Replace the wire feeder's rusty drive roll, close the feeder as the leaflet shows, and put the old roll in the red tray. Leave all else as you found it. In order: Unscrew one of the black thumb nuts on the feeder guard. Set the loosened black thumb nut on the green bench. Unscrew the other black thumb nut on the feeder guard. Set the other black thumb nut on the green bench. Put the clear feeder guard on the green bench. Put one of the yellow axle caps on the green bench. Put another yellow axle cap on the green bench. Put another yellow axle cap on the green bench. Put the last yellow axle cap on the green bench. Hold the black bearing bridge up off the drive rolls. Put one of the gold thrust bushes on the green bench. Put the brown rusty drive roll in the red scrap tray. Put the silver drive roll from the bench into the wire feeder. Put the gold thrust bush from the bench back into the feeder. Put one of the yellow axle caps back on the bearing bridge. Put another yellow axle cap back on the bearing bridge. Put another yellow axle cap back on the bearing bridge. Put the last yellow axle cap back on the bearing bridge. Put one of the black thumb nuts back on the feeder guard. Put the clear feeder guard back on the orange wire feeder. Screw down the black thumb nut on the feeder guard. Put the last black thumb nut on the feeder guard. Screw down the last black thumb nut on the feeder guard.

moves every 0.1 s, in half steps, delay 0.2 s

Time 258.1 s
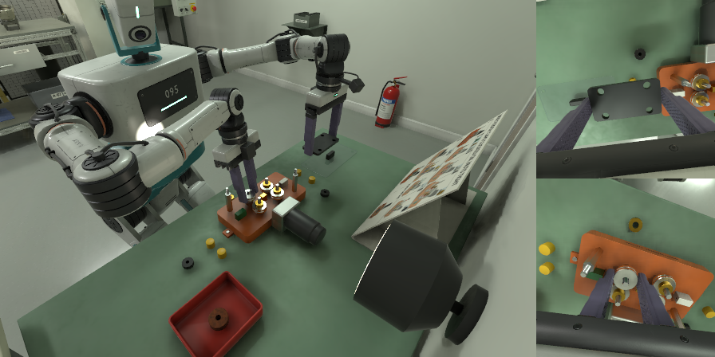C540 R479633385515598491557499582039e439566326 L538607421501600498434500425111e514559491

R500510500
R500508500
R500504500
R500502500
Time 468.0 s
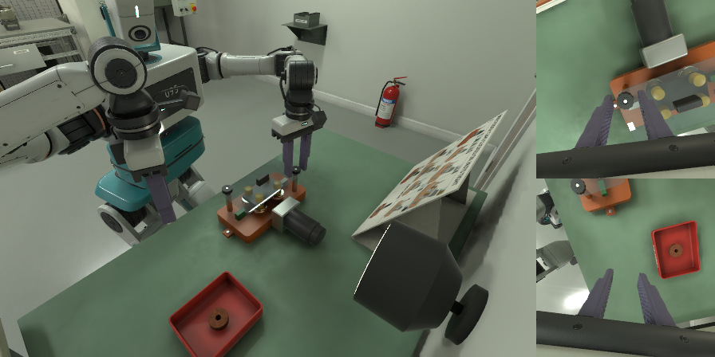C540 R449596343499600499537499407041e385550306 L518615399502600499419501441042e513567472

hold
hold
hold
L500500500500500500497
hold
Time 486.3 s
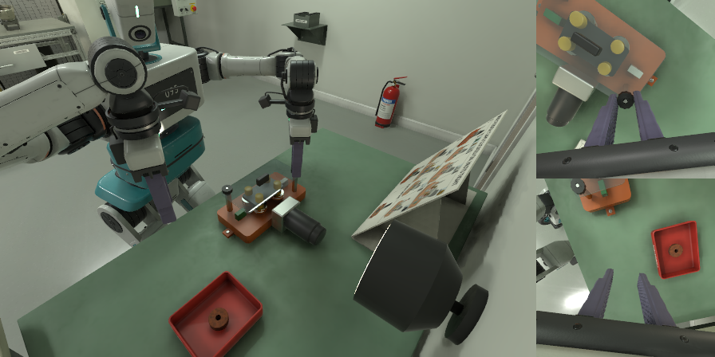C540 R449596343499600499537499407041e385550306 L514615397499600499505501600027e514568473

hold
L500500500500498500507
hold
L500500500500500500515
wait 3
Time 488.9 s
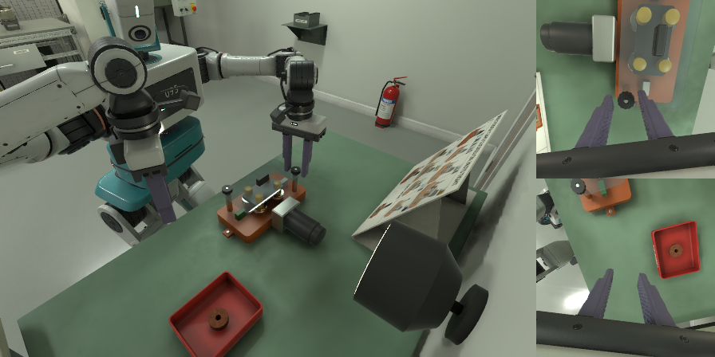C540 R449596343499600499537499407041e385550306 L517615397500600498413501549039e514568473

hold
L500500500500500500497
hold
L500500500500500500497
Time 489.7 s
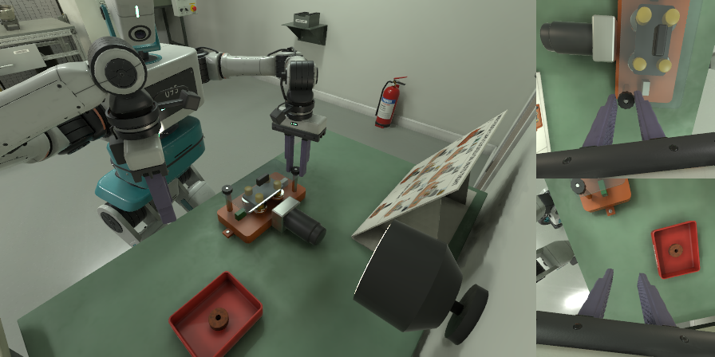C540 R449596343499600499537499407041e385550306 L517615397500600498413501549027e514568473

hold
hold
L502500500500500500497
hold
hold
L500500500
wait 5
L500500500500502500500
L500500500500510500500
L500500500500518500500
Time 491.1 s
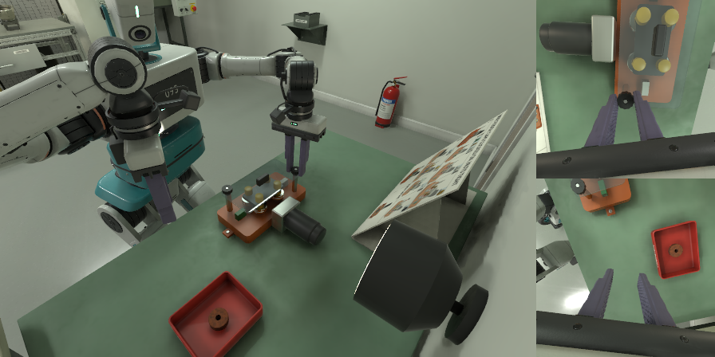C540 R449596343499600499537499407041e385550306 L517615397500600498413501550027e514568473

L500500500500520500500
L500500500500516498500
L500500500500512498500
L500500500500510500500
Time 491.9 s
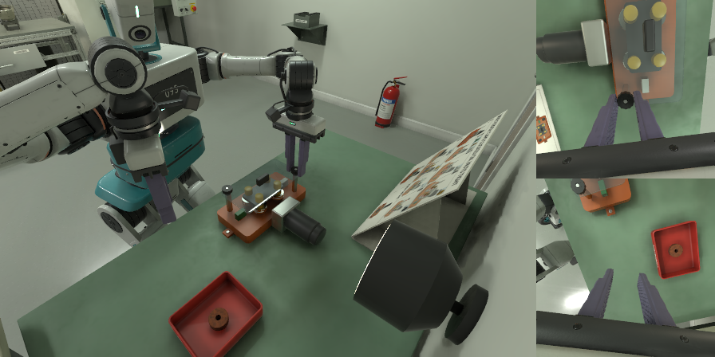C540 R449596343499600499537499407041e385550306 L516615397501600498421501561027e514568473

hold
L500500500500500500515
hold
hold
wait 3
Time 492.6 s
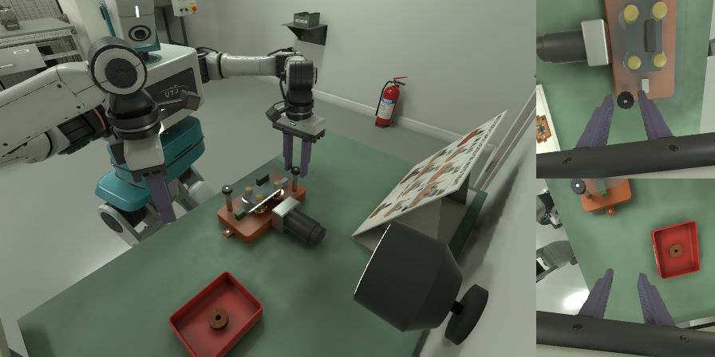C540 R449596343499600499537499407041e385550306 L516615397501600498421501561042e514568473

L500500500500490500500
L500500500500452500500
L500500500500414500500
L500500500500400500500
L502500500500398500500
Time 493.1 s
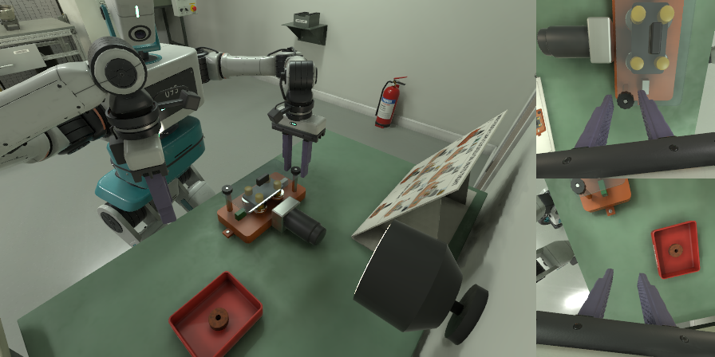C540 R449596343499600499537499407041e385550306 L517615397501600499408501539042e514567472

L502500500500398500500
L500500500498408500500
L498500500498446500500
L500500500500482500500
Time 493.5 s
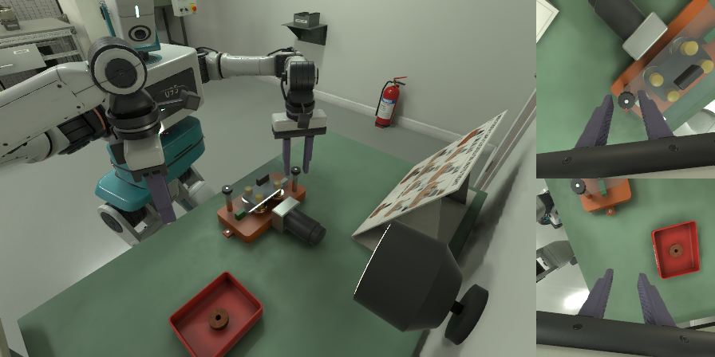C540 R449596343499600499537499407041e385550306 L518615398501600500407501464042e513567472

hold
L500500498
hold
hold
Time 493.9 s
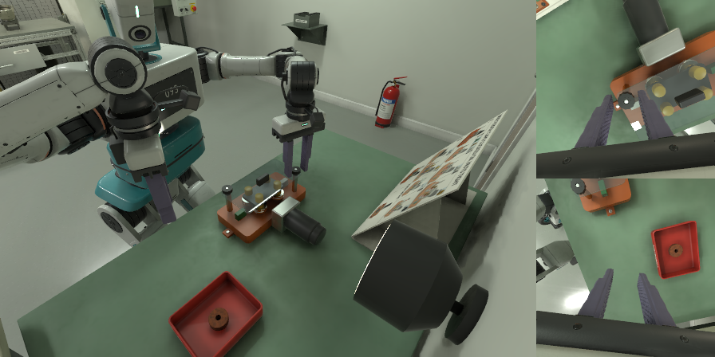C540 R449596343499600499537499407041e385550306 L518615399502600500414501449042e513567472

L500500500500500500493
hold
hold
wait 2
L500500500500500500493
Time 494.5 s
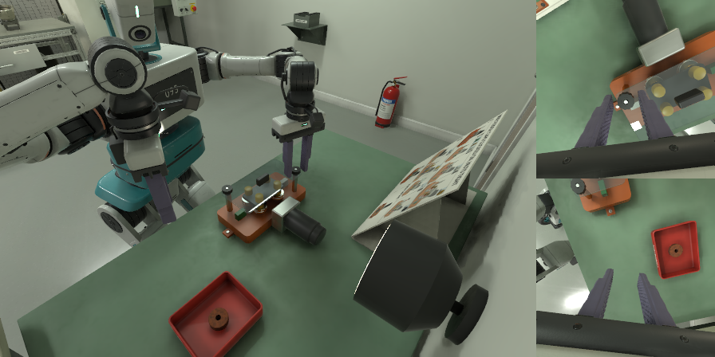C540 R449596343499600499537499407041e385550306 L518615399502600500414501449035e513567472

hold
L500500500500500500493
hold
hold
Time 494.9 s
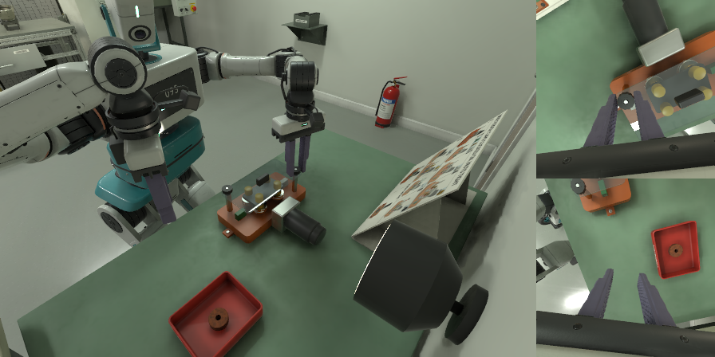C540 R449596343499600499537499407041e385550306 L518615399501600499414501449026e513567472

hold
L500500500500500500493
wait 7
L500500500500502500500
L500500500500510500500
L500500500500520500500
L500500500500522500500
L500500502500516500500
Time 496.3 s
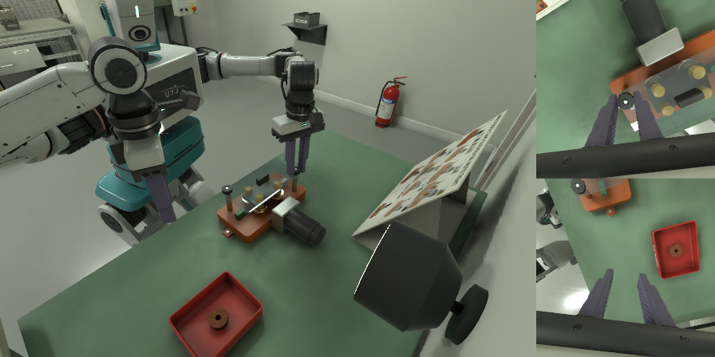C540 R449596343499600499537499407041e385550306 L518615398501600499412501453026e513567472

L500500502500512500500
L500500500502510500500
L500500500500500500500
hold
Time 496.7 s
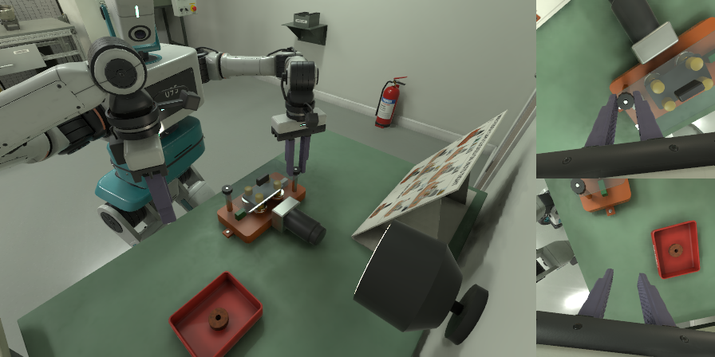C540 R449596343499600499537499407041e385550306 L518615398501600499407501462026e513567472

hold
hold
hold
L500500500500498500515
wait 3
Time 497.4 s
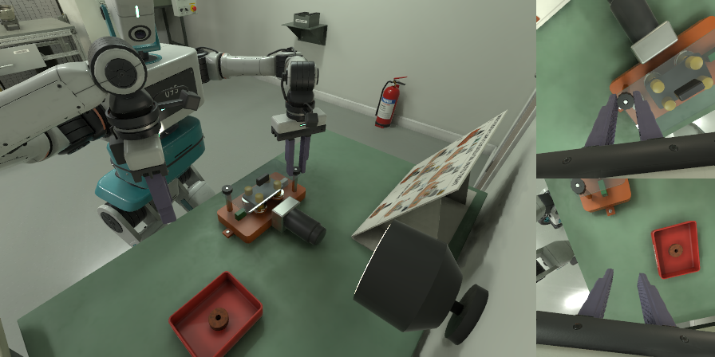C540 R449596343499600499537499407041e385550306 L518615398501600499407500462026e513567472

L500500500500500500500
hold
hold
L500494500500500500540
L500486500500500500540e498478502
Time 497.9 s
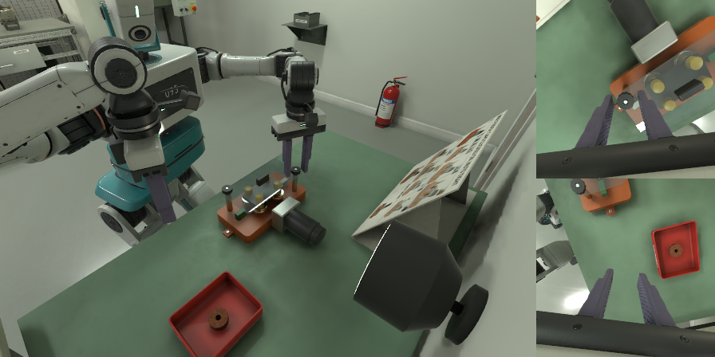C540 R449596343499600499537499407041e385550306 L518615398501600499408501462041e513567472

L500476500500500500527e497466505
L500468500e496470503
L500458500e495466497
L503452506e493454505
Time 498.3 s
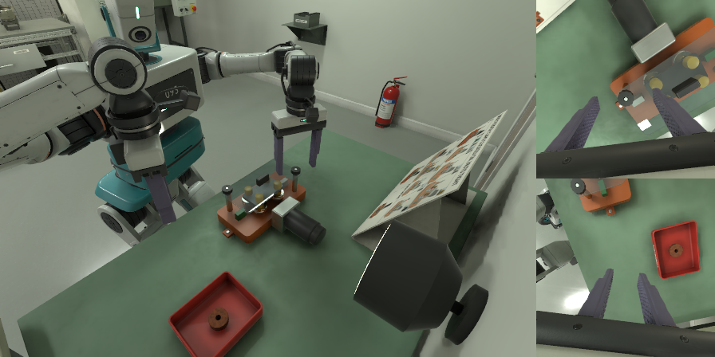C540 R449596343499600499537499407041e385550306 L518610398501600499408501462089e513562472

L508448519e492444520
L515448536e494454534
L523456557e500470551
L530468570e498472564
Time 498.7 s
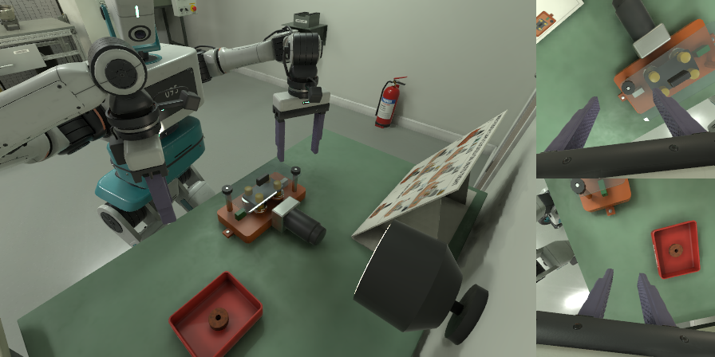C540 R449596343499600499537499407041e385550306 L520599402501600499408501462089e512551476

L532472567e496476562
L528474560e496486552
L525480552e494486544
L523484544e491482538
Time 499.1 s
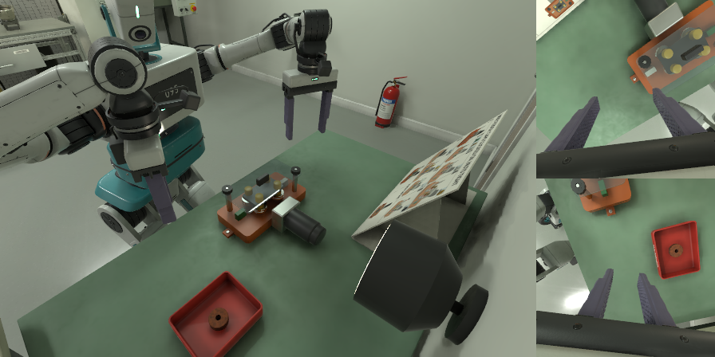C540 R449596343499600499537499407041e385550306 L526592417501600498407500462089e511547489

L517486535e493486528
L511488526
L507494517
L506496509
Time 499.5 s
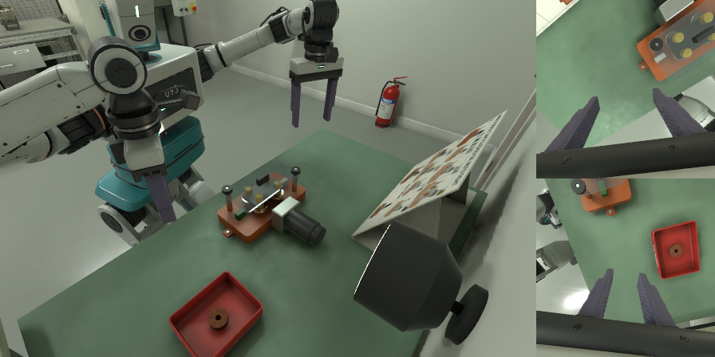C540 R449596343499600499537499407041e385550306 L530589425501600499408500462089e510544496

hold
hold
hold
hold
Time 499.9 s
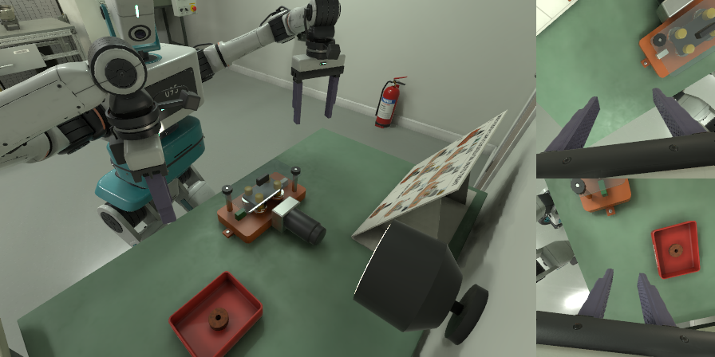C540 R449596343499600499537499407041e385550306 L531588426501600499407500462089e510544497

hold
hold
hold
hold
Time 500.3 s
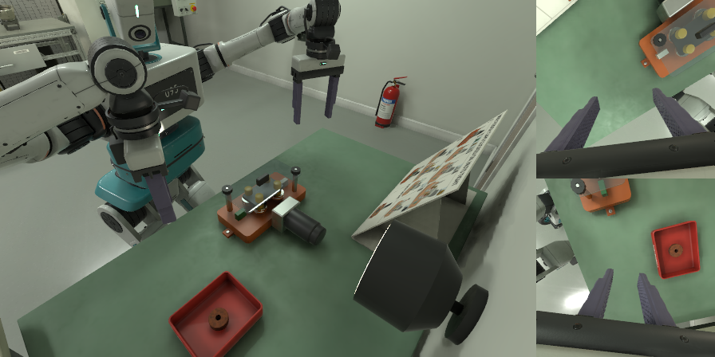C540 R449596343499600499537499407041e385550306 L531588426501600499408500462089e510544497

hold
hold
hold
hold
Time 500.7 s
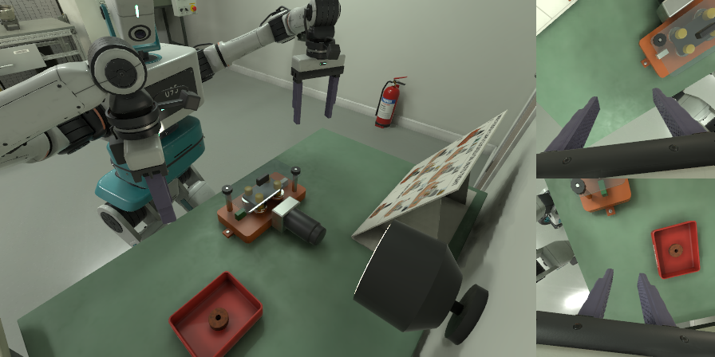C540 R449596343499600499537499407041e385550306 L531588426501600499408500462089e510544497

done
